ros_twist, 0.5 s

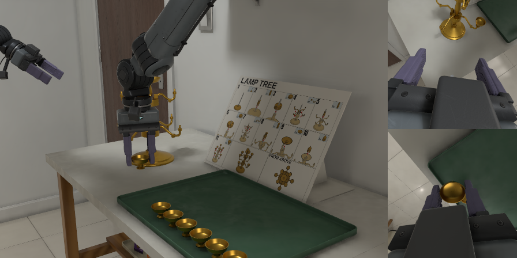R 67 -199 119, 0 0 -100, 58 -82 0, 44. L 309 238 275, 24 -77 -59, -95 -30 0, 94. Base. Camera -828 -702 450, 90 36 -25, 37 -93 -2

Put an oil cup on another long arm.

right_twist: {linear: {x: 0.079, y: 0.101, z: 0.114}, angular: {x: 0.00, y: 0.00, z: -0.02}}
right_gripper: {position: 0.034}
left_twist: {linear: {x: 0.000, y: 0.000, z: 0.000}, angular: {x: 0.00, y: 0.00, z: 0.00}}
left_gripper: {position: 0.094}
cmd_vel: {linear: {x: 0.000, y: 0.000}, angular: {z: 0.000}}
